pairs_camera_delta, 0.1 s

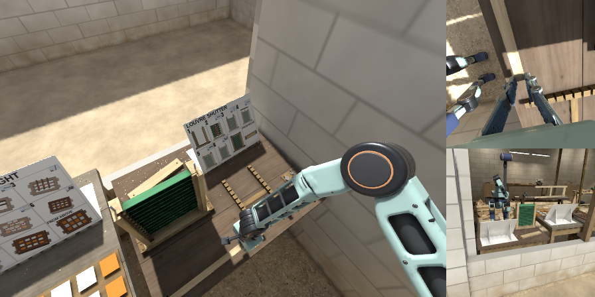R 82 388 807, -1 61 79, -56 -66 50, 21. Base. Camera 948, 1 -61 -79

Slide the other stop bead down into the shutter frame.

rotation rx=-0.1 ry=+0.0 rz=+0.0 grip=-21 | base forward=+0 left=+0 turn_left=+0.0
